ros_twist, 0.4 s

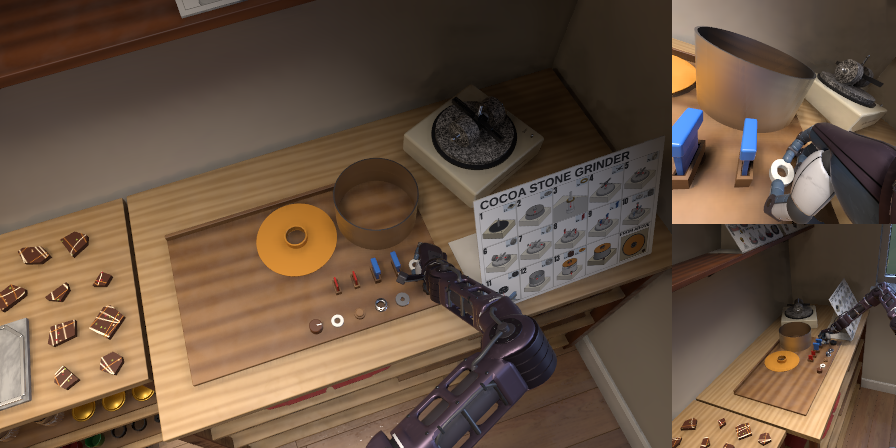R 304 -612 21, 28 13 -95, 50 -86 3, 13, tips 15 21 91, 15 55 92, 5 37 57, -8 33 52, -17 33 47. Base. Camera 50 -179 1156, 36 -31 -88, -74 -67 -7

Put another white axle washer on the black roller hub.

twist: {linear: {x: 0.002, y: 0.000, z: 0.058}, angular: {x: 0.00, y: 0.00, z: 0.00}}
gripper: {position: 0.000}
thumb: {thumb_x: -0.001, thumb_y: -0.005, thumb_z: 0.001}
index: {index_x: -0.001, index_y: 0.004, index_z: 0.001}
middle: {middle_x: 0.000, middle_y: 0.000, middle_z: -0.003}
ring: {ring_x: 0.000, ring_y: 0.001, ring_z: -0.005}
little: {little_x: -0.002, little_y: 0.003, little_z: -0.005}
cmd_vel: {linear: {x: 0.000, y: 0.000}, angular: {z: 0.000}}
